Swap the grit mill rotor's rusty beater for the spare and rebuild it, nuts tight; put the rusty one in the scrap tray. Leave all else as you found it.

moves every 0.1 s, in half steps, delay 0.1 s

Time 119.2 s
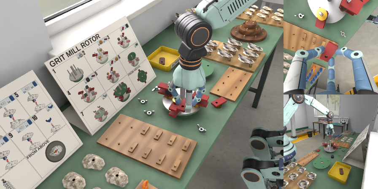C540 R529633408500600499580500440028t500473647i516512644m484512644e605533427

R525494599502510500500
R525498599502510500500
R525498599502510500500
R525500599502510500500
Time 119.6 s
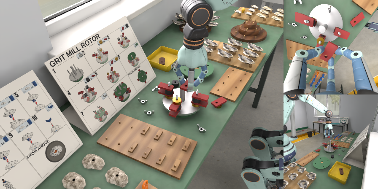C540 R534632427500600500576500435028t500473647i516512644m483511644e611529435

R524504595500508500500t500513495i498493498m503490497
R523510589500508500500
R518522570502508500500
R511538541
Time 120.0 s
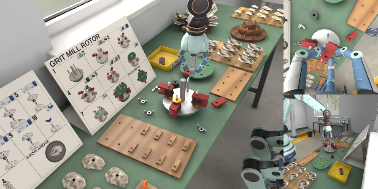C540 R539634446500600499571500430028t500473647i516512644m483511645e614528441

R505544515i499492499
R501538504
R500524500
R500510500
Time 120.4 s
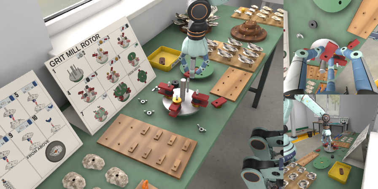C540 R540643450500600500571500429029t500473647i516512645m483511645e611530442

hold
hold
hold
hold
R500504498500504500500i500492498m502490497
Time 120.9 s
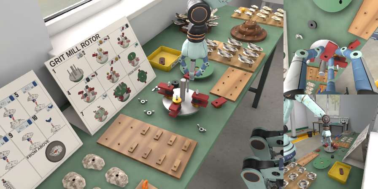C540 R540643450500600500571500429029t500473647i516512645m483511645e611530442

R500508498
R500510500500502500500
R500510500500502500500
hold
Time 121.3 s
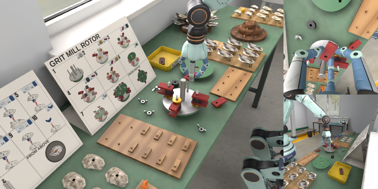C540 R540645450500600500569500428029t500473647i516511645m483511645e609531442

hold
hold
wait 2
R496504503495500495500
R495510505490500491500
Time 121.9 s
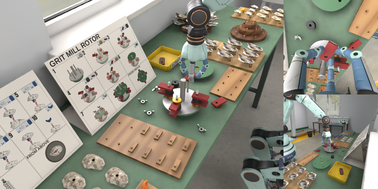C540 R540645450500600500569500428029t500473647i516511645m483511645e608532442

R497518505
R498522502
R500532500503500504500
R502542498507500505500
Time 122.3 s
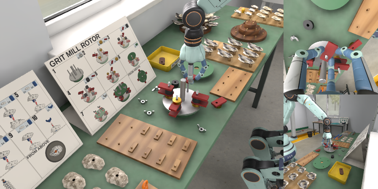C540 R540651450503600496569495428029t500473647i517512645m484511644e605534443

R502544498507500505500
R502542500505500503500
R502534500
R500522500500500502500
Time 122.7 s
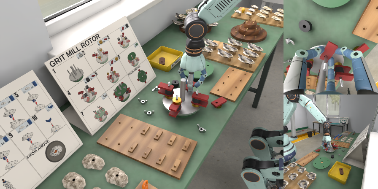C540 R540659450501600500569499428029t500473647i517511645m483511644e602537443

R500510500
hold
hold
Rt500511496i499496499m502495498
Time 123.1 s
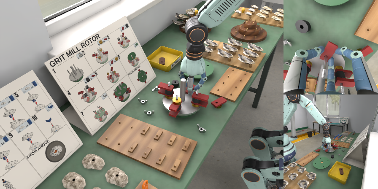C540 R540661450500600500569500428029t500473647i517512645m483511644e602537443

Rt500504499i500498500m500498500
Rt500499500i501500500m499500500
Rt500496500i503501500m497501500
Rt500495500i505502500m496501500
Ri504501500m496501500
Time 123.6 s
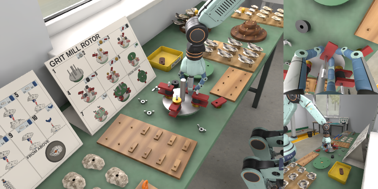C540 R540661450500600500569500428034t500471646i519513645m481513645e602537443

R500502500
Rt500497500
hold
Rt500497501
R502502502t500497501
R514500514
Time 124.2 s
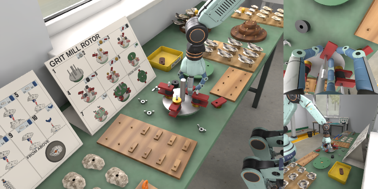C540 R540661450500600500569500428040t500467647i521514645m479513645e601537443

R529500530t500502500i503501500m498501500
R537500540t500503500m497501501
R534498543i503501501m497501501
R516500538
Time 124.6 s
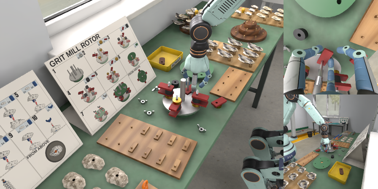C540 R547661458500600500569500428042t500469647i523515645m476514645e605535446

R497496529
R490478516
R497456505
R500432498i501500500
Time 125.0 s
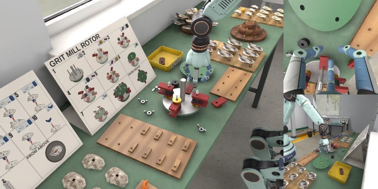C540 R546658462500600500569500428043t500469647i524515646m476515646e608533447

R500418498m498501501
R494412503500506500500i502500501
R483416509500514500500
R457446521500540498500
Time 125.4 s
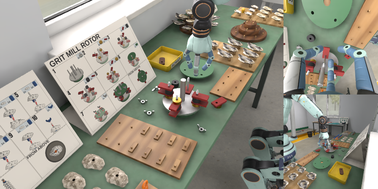C540 R545638462499600500565501424045t500469647i526515647m474515646e616528445

R429478534500566498500i501500500m499500500
R414498543500576498500
R421510539500570500500
R451534524500544502500
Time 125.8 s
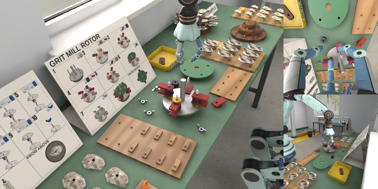C540 R529636470501600500520500402046t500469647i527515647m474515647e604536449

R483558509500516502500
R498570500
R500572500
R500572500
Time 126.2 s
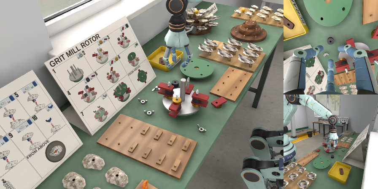C540 R526647471500600500513500401046t500469647i527515647m473515647e598542451

R502570500
R502556500
R500540500
R500520500
